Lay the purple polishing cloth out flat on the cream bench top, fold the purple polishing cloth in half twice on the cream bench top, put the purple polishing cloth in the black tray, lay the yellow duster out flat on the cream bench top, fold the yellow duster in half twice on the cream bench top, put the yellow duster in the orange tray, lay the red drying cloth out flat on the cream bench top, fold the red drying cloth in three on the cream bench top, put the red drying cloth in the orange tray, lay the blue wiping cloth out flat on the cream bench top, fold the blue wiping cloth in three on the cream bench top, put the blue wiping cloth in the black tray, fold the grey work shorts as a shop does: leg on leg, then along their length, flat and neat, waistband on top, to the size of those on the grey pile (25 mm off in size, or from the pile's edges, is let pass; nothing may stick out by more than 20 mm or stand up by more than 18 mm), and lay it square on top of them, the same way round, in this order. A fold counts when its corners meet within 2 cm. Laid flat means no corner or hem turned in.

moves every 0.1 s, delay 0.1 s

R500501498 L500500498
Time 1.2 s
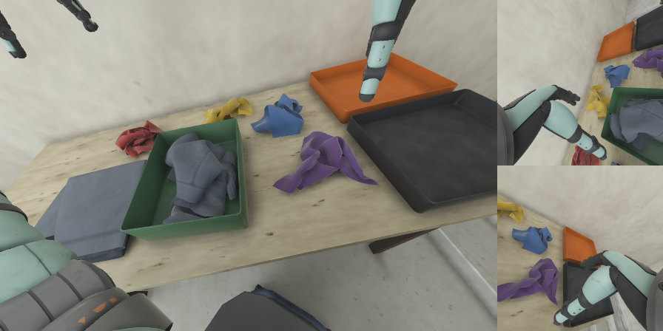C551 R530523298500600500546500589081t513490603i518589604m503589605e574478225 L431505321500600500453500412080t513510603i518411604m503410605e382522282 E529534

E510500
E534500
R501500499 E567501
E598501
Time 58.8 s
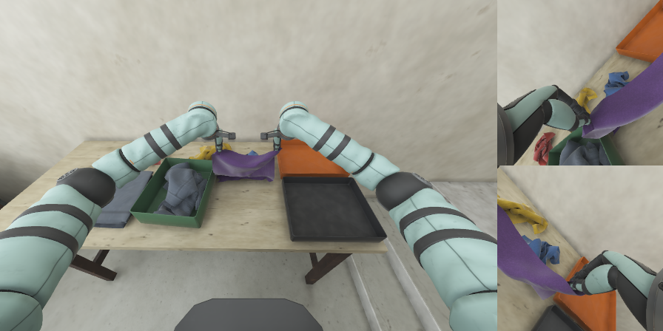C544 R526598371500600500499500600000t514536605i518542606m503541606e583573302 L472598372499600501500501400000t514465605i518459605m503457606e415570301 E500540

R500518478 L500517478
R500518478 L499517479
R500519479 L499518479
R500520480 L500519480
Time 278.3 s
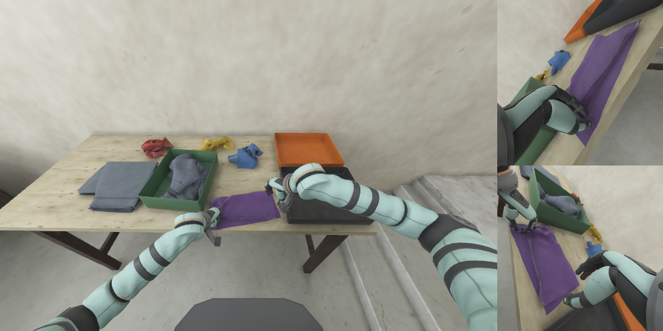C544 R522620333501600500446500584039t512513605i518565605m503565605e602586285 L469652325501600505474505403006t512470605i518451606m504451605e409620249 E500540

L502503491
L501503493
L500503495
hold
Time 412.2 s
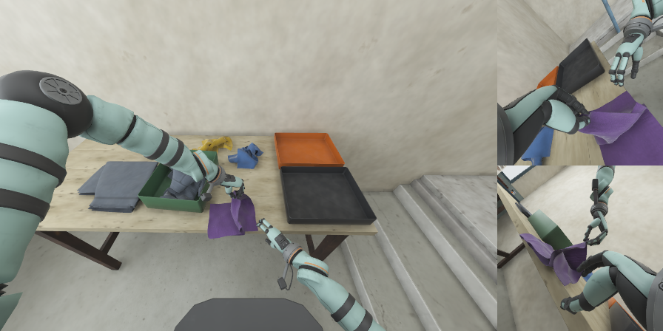C544 R512650315462576553455435561053t513506604i518572605m504572605e585624221 L488625338501600500406501466000t514465603i518454605m503455604e429526305 E500540

R491511504501501501500
R495510503
R498510503
R498509504 L500501499
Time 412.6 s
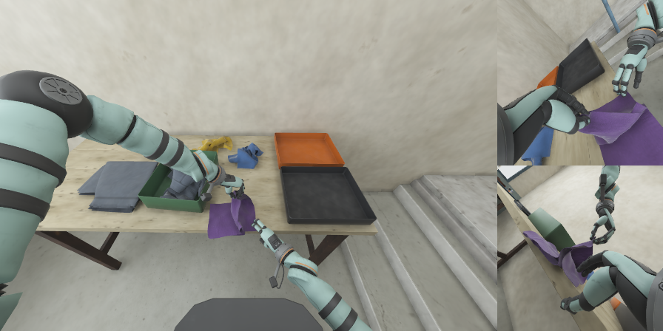C544 R508654317461574555456433560053t513506604i518572605m504572605e579626223 L488625338501600500406501466000t514465603i518454605m503455604e429526305 E500540

R498508504
R498507503
R499505502
hold
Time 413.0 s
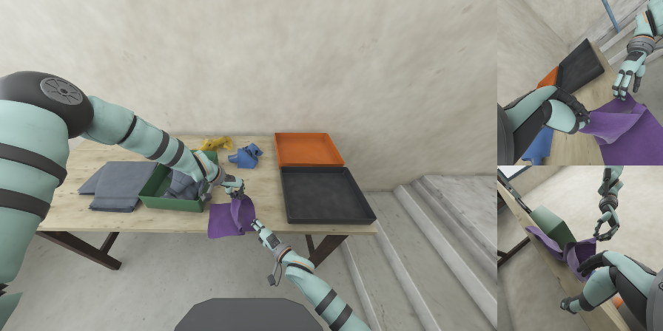C544 R507658319461574554456433560053t513506604i518572605m504572605e578627225 L488625338501600500406501466000t514465603i518454605m503455604e429526305 E500540

hold
hold
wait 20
R501502500500501500500
R501502498
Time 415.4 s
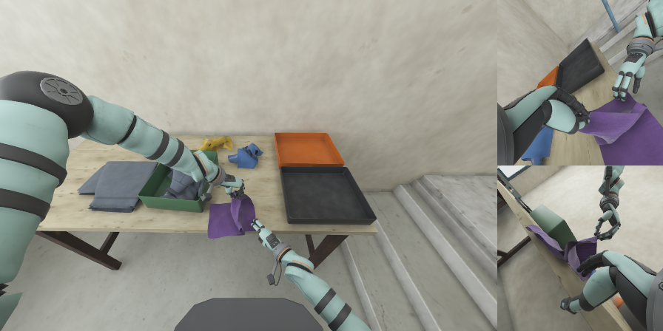C544 R507658320461574554456433560053t513506604i518572605m504572605e578627225 L488625338501600500406501466000t514465603i518454605m503455604e429526305 E500540

R501501495
R502501493
R502501493
R501501492
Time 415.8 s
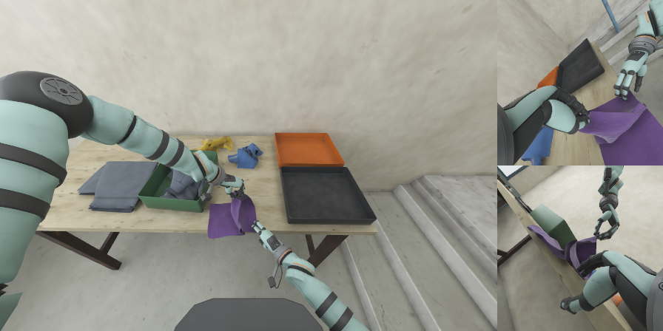C544 R508659318462575555457433561053t513506604i518572605m504572605e578627223 L488625338501600500406501466000t514465603i518454605m503455604e429526305 E500540

R501501492
R501501493
R501501495
hold
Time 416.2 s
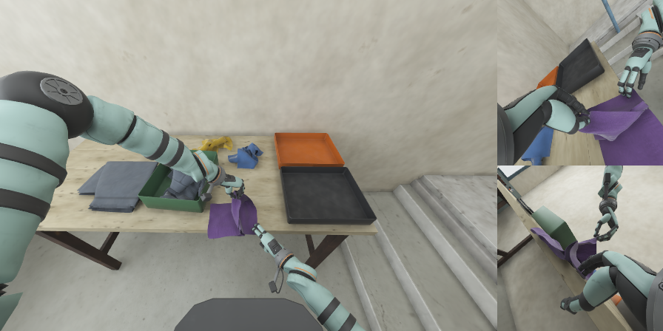C544 R509659315462575555457433561053t513506604i518572605m504572605e578626220 L488625338501600500406501466000t514465603i518454605m503455604e429526305 E500540

hold
R500502499
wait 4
R501503499
hold
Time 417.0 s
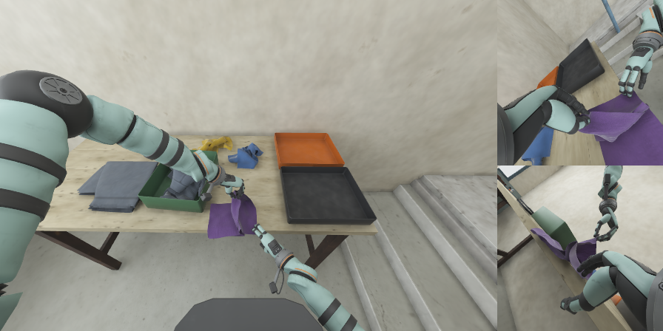C544 R509659315462574555457433561053t513506604i518572605m504572605e578626220 L488625338501600500406501466000t514465603i518454605m503455604e429525305 E500540

hold
hold
R498500501t500506500i500494500m500494500
R497497502t500511500i500488500m500489500
R497496501t500512500i500488500m500488500
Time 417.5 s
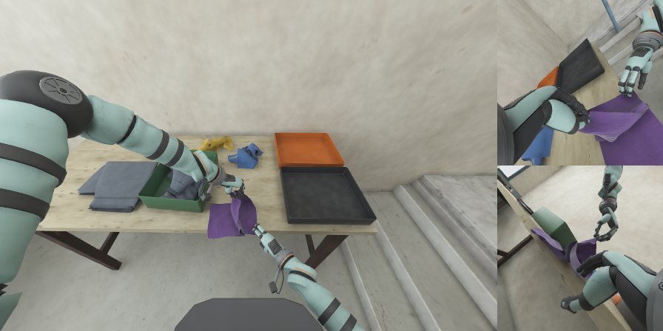C544 R509658315462574555457433561048t513509605i518569605m504569605e578626220 L488625338501600500406501466000t514465603i518454605m503455604e429525305 E500540

R497496501t500511500i500488500m500488500
R496496501t500510500i500488500m500488500
R496496502t500510500i500489500m500489500
R497496502t500507500i500494500m500495500
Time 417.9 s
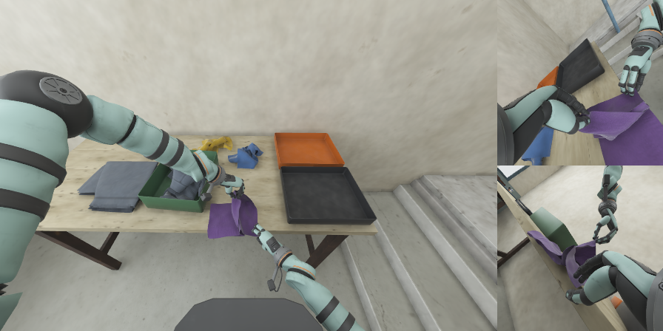C544 R507656316462575555457433561019t513523605i518554606m503555605e577626220 L488625338501600500406501466000t514465603i518454605m503455604e429525305 E500540

R497497501i500496500m500496500
R498499500t500501499i500498499m500499499
Rt500505498i500495498m500497499
Rt500501500i500499500m500499500
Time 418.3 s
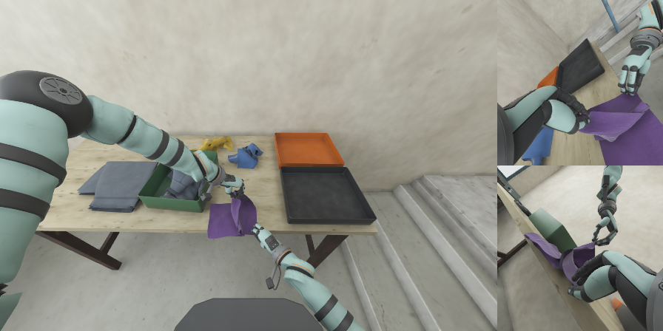C544 R506654316462575555457433561008t513528604i518548605m504550605e577627221 L488625338501600500406501466000t514465603i518454605m503455604e429526305 E500540

Rt500504499i500498500m500498500
Rt501507498i500496499m500498499
Rt500502500i500497500m500496500
R501501500499500500500i500497501m500496501
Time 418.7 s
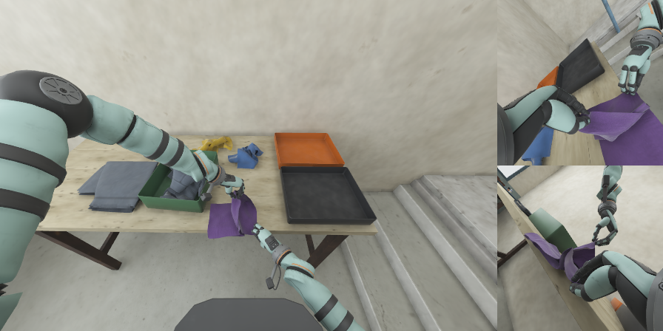C544 R506654316462575555457433561000t513533603i518545604m504547604e577627221 L488625338501600500406501466000t514465603i518454605m503455604e429525305 E500540

R502500500t500500502i500497501
Rt500502501i500495499m500495500
Rt500504500i500494498m500494499
Rt500506500m500494500
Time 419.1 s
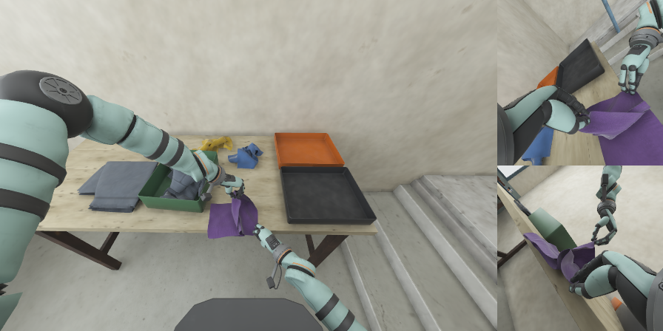C544 R507654317462575554457434561000t513532605i518543606m503543606e577626221 L488625338501600500406501466000t514465603i518454605m503455604e429525305 E500540

Rt500507500
Rt501506498m500497499
Rt501512496i498493497m501495497
R500503500t502517494i498489495m501493496
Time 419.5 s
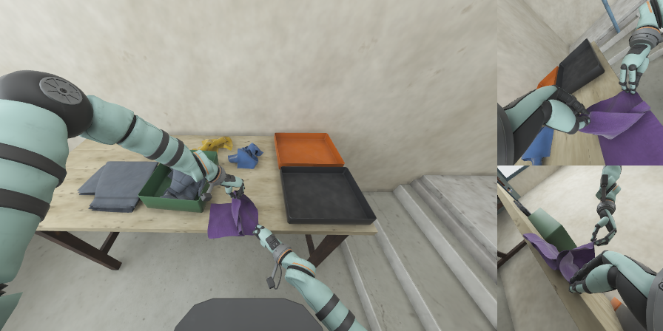C544 R507653317462575554457434561000t512533606i519542605m503541607e577626221 L488625338501600500406501466000t514465603i518454605m503455604e429526305 E500540

hold
hold
Ri498490496
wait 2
Rt501512497i498494498m500495498
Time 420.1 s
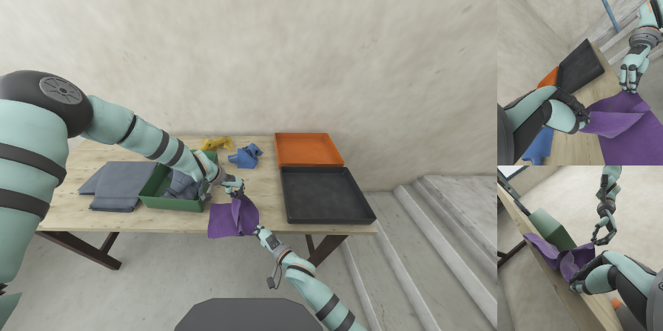C544 R507653317462575554457434561000t513534606i519540605m504540606e577626221 L488625338501600500406501466000t514465603i518454605m503455604e429525305 E500540

hold
hold
Rt501514496i498492497
Rt501515495i498491496m500494497
Rt501516495
